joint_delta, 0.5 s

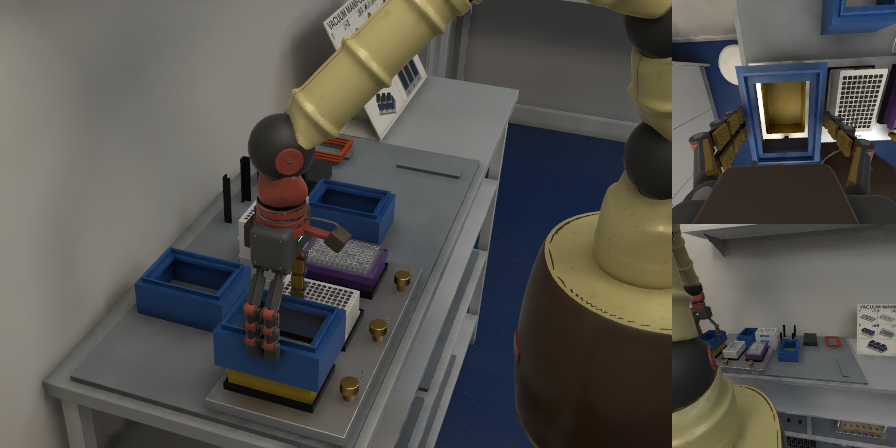R joints -21 16 30 88 0 45 36, 575 212 998, 1 0 -100, -25 -97 0, 112. Torso joints 262. Base. Camera 443 1133 1752, 5 -84 -53, -100 -8 3

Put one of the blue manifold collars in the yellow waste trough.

R502507503497500493498493 B500500500
